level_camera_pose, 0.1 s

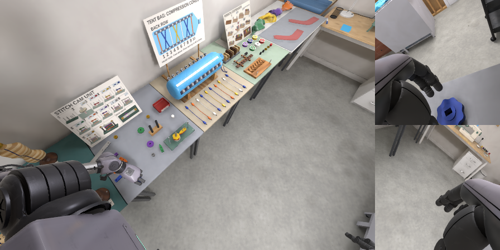R 509 587 -156, 0 100 0, 71 0 71, 96, tips 15 -12 123, 26 105 124, 5 106 125, -16 106 122, -40 102 103. L -302 879 106, -1 100 0, -89 0 45, 57, tips 14 -11 125, 24 -83 126, 5 -83 125, -11 -40 66, -27 -37 60. Base. Head 45 62. Camera 916, 0 88 47, 100 0 0
R627647211500600500571500571096t500500500i500500500m500500500r500500500l500500500 L424720276499600500411500545057t500500500i500500500m500500500r500500500l500500500 B500500500 E500500

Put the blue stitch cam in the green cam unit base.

E501499
